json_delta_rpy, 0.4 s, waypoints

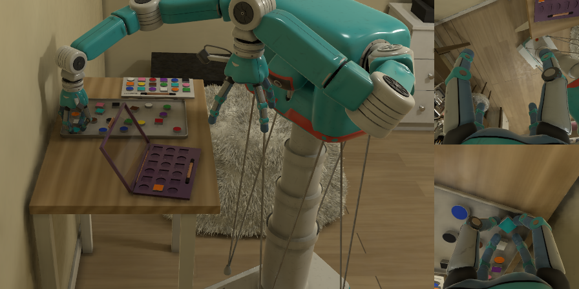R 555 -408 25, 0 0 -100, 58 -81 0, 32, tips 0 -23 123, 23 0 123, 0 23 123, -23 0 123. L 432 243 359, 0 0 -100, 0 -100 0, 126, tips 0 73 123, 73 0 123, 0 -73 123, -73 0 123. Base. Camera 1069 1075 911, -49 -70 -52, -84 54 6

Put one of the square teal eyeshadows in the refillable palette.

{"right": {"position": {"x": 0.5, "y": 0.4, "z": -8.9}, "thumb": {"thumb_x": 0.0, "thumb_y": 0.6, "thumb_z": 0.1}, "index": {"index_x": -0.4, "index_y": 0.0, "index_z": 0.0}, "middle": {"middle_x": 0.0, "middle_y": -0.5, "middle_z": 0.0}, "ring": {"ring_x": 0.6, "ring_y": 0.0, "ring_z": 0.0}}, "left": {"position": {"x": -0.1, "y": 0.1, "z": 0.0}, "rotation": {"roll": 0.0, "pitch": -0.1, "yaw": 0.0}}}
